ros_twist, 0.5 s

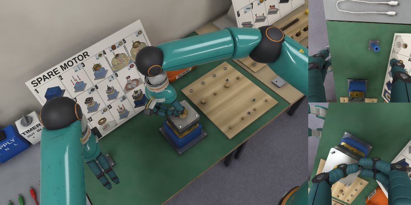R 560 -19 129, -9 -6 -99, 95 29 -10, 1, tips 0 -10 130, 12 7 130, -12 9 131. L 596 225 172, 0 0 -100, 97 -25 0, 126, tips 0 76 146, 12 -74 147, -12 -74 147. Base. Camera 277 262 778, 44 -36 -82, -75 -65 -11

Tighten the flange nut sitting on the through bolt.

right_twist: {linear: {x: 0.004, y: 0.000, z: -0.001}, angular: {x: -0.05, y: -0.03, z: -0.61}}
right_gripper: {position: 0.000}
right_thumb: {thumb_x: 0.000, thumb_y: 0.007, thumb_z: -0.007}
right_index: {index_x: 0.000, index_y: -0.003, index_z: -0.002}
right_middle: {middle_x: 0.000, middle_y: -0.003, middle_z: -0.004}
left_twist: {linear: {x: 0.000, y: 0.000, z: 0.000}, angular: {x: 0.00, y: 0.00, z: 0.00}}
left_gripper: {position: 0.126}
left_thumb: {thumb_x: 0.000, thumb_y: 0.000, thumb_z: 0.000}
left_index: {index_x: 0.000, index_y: 0.000, index_z: 0.000}
left_middle: {middle_x: 0.000, middle_y: 0.000, middle_z: 0.000}
cmd_vel: {linear: {x: 0.000, y: 0.000}, angular: {z: 0.000}}
